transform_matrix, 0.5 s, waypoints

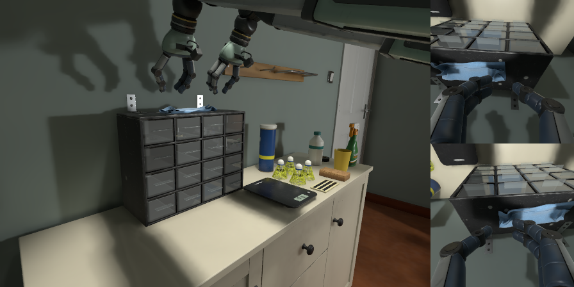R 781 -130 1176, 47 6 -88, -3 100 5, 34, tips 0 -26 145, 12 25 147, -12 25 146. L 781 53 1177, 47 -5 -88, 2 100 -5, 34, tips 0 26 145, 12 -25 147, -12 -25 147. Camera 216 402 1153, 72 -66 -20, -67 -74 1
right matrix: -0.885 -0.026 0.465 0.781 0.000 0.998 0.055 -0.130 -0.466 0.049 -0.884 1.176; gripper: 0.034; thumb: 0.000 -0.026 0.145; index: 0.012 0.025 0.147; middle: -0.012 0.025 0.146
left matrix: -0.884 0.021 0.466 0.781 -0.003 0.999 -0.051 0.053 -0.467 -0.047 -0.883 1.177; gripper: 0.034; thumb: 0.000 0.026 0.145; index: 0.012 -0.025 0.147; middle: -0.012 -0.025 0.147

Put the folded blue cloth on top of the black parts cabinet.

right matrix: -0.880 -0.018 0.474 0.710 0.008 0.999 0.052 -0.181 -0.475 0.050 -0.879 1.206; thumb: 0.000 -0.026 0.146; middle: -0.012 0.025 0.147
left matrix: -0.882 0.028 0.470 0.711 0.002 0.998 -0.056 0.104 -0.471 -0.048 -0.881 1.206; gripper: 0.033
